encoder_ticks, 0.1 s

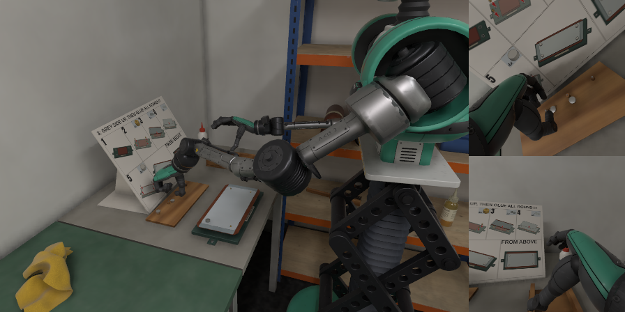R joints -5 31 -9 100 -38 -9 102, 551 -261 124, 71 40 -58, 71 -41 57, 96, tips 15 -23 117, 21 97 124, 4 111 124, -13 106 120, -28 114 95. L joints 49 12 -57 58 22 -52 37, 622 55 31, 1 0 -100, -99 13 -1, 13, tips 18 -27 107, 18 -67 108, 7 -43 74, -10 -40 66, -21 -39 59. Torso joints 347. Base. Camera 178 829 579, 26 -87 -43, -96 -28 -1
1992,2396,1944,3180,1621,1944,3212,96,15,-23,117,21,97,124,4,111,124,-13,106,120,-28,114,95,2609,2181,1402,2705,2298,1457,2473,13,18,-27,107,18,-67,108,7,-43,74,-10,-40,66,-21,-39,59,347,0,0,2048

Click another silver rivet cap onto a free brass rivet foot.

1992,2396,1944,3180,1622,1944,3213,96,15,-23,117,21,97,124,4,110,124,-13,106,120,-28,114,95,2605,2174,1401,2682,2295,1477,2471,13,18,-27,107,18,-67,108,7,-43,74,-10,-41,65,-21,-39,59,347,0,0,2048
